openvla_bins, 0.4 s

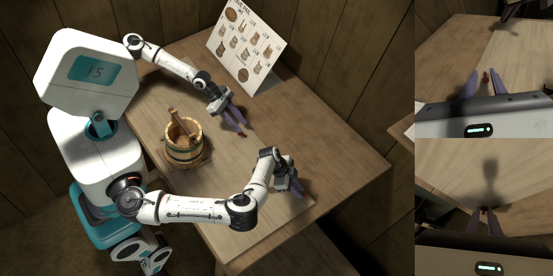R 355 209 1376, 56 57 60, 24 -81 54, 21. L 143 -52 1513, 64 69 35, -51 71 -49, 37. Base. Camera 1299, 0 -56 -83

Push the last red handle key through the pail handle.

116 110 108 144 121 137 0 128 128 128 128 128 128 73 128 128 128
